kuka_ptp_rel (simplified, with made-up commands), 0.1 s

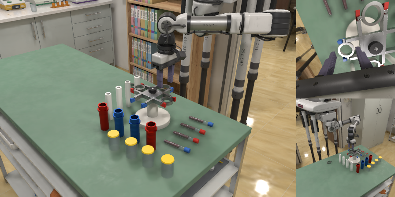R joints -69 102 82 131 76 88 35, 595 11 141, 0 0 -100, 99 -12 0, 50. Torso joints 687. Base. Camera 1400 506 608, -71 -50 -50, -58 81 0

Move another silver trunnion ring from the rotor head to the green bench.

PTP_REL {A1 0.20, A2 -0.55, A3 1.18, A4 0.09, A5 1.15, A6 -0.54, A7 0.16}
